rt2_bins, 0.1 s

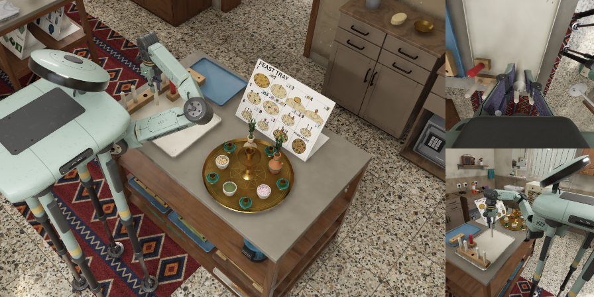R 531 115 1030, 1 1 -100, -99 -14 -1, 18. Base. Camera -315 -1086 2377, 46 43 -78, 69 -73 1

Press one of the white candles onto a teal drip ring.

0 124 110 131 128 128 128 235 128 128 128
